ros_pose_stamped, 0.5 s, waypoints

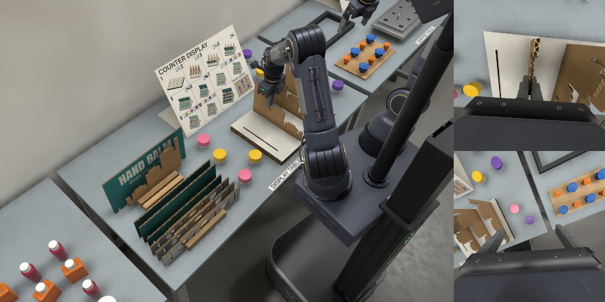R 434 -337 329, 20 -3 -98, -15 -99 0, 110. L 460 49 125, 0 1 -100, 15 -99 -1, 5. Base. Camera -310 854 1183, 50 -38 -78, -61 -79 0
right_pose: {position: {x: 0.4342, y: -0.3366, z: 0.3287}, orientation: {x: 0.992, y: -0.073, z: 0.100, w: 0.007}}
right_gripper: {position: 0.1100}
left_pose: {position: {x: 0.4597, y: 0.0490, z: 0.1248}, orientation: {x: -0.997, y: -0.077, z: -0.001, w: 0.004}}
left_gripper: {position: 0.0046}
base: {forward: 0.0000, left: 0.0000, turn_left: 0.000}

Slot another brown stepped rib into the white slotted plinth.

right_pose: {position: {x: 0.4344, y: -0.3368, z: 0.3286}, orientation: {x: 0.992, y: -0.073, z: 0.100, w: 0.007}}
left_pose: {position: {x: 0.4599, y: 0.0488, z: 0.1240}, orientation: {x: -0.997, y: -0.077, z: -0.001, w: 0.004}}
left_gripper: {position: 0.0166}
base: {forward: 0.0001, left: -0.0001, turn_left: 0.000}
